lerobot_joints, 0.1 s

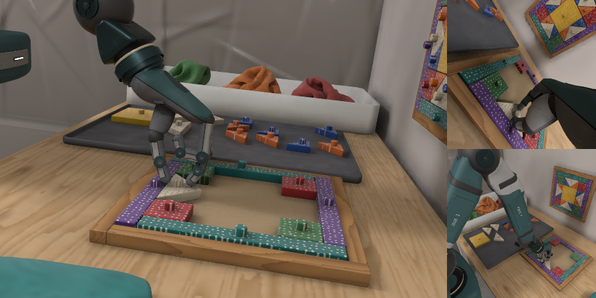R joints 14 27 137 -23 -21, 489 -101 825, 1 -22 -97, 100 5 0, 9, tips 15 30 124, 15 64 125, 7 44 72. Torso joints 591. Base. Camera 586 -661 1033, -7 96 -28, 99 10 9
{"j1.pos": 13.5, "j2.pos": 26.7, "j3.pos": 136.9, "j4.pos": -22.6, "j5.pos": -20.6, "grip.pos": 9, "thumb_x.pos": 15.0, "thumb_y.pos": 30.0, "thumb_z.pos": 124.0, "index_x.pos": 15.1, "index_y.pos": 64.0, "index_z.pos": 125.0, "middle_x.pos": 6.8, "middle_y.pos": 43.7, "middle_z.pos": 71.5, "t1.pos": 590.9, "forward.pos": 0.0, "left.pos": 0.0, "turn_left.pos": 0.0}

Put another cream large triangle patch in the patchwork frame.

{"j1.pos": 13.5, "j2.pos": 25.7, "j3.pos": 136.8, "j4.pos": -21.3, "j5.pos": -20.6, "grip.pos": 10, "thumb_x.pos": 15.1, "thumb_y.pos": 29.7, "thumb_z.pos": 124.2, "index_x.pos": 14.9, "index_y.pos": 64.5, "index_z.pos": 124.9, "middle_x.pos": 6.7, "middle_y.pos": 43.9, "middle_z.pos": 72.2, "t1.pos": 591.0, "forward.pos": -0.1, "left.pos": 0.0, "turn_left.pos": 0.0}
